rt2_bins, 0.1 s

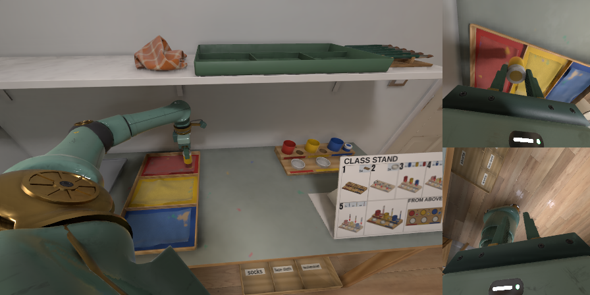R 361 -270 142, 5 0 -100, 0 -100 0, 30. L 438 548 136, 0 0 -100, -64 -77 0, 37. Base. Head 41 39. Camera 116 57 629, 58 51 -63, 66 -75 0

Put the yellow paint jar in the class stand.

0 128 128 128 128 128 128 186 128 128 128 128 128 128 183 139 117 128 128 128
